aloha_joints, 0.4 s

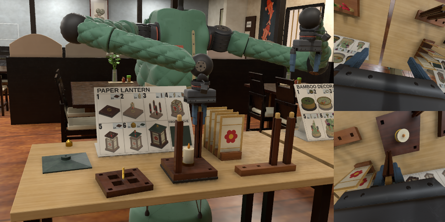R joints 94 42 -106 108 -92 76 -114, 745 -152 176, 1 0 -100, -1 -100 0, 21. L joints 64 57 -46 115 85 -115 52, 687 346 366, 0 0 -100, 0 -100 0, 110. Torso joints 698. Base. Camera 1858 -632 473, -93 30 -21, 30 95 3
[1.112, 0.987, -0.799, 2.012, 1.490, -2.011, 0.908, 1.00, 1.647, 0.734, -1.855, 1.880, -1.608, 1.321, -1.988, 0.19, 0.698, 0.000, 0.000, 0.000]

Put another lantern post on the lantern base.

[1.112, 0.986, -0.799, 2.011, 1.489, -2.011, 0.907, 1.00, 1.642, 0.728, -1.853, 1.866, -1.594, 1.325, -1.990, 0.00, 0.698, 0.000, 0.000, 0.000]
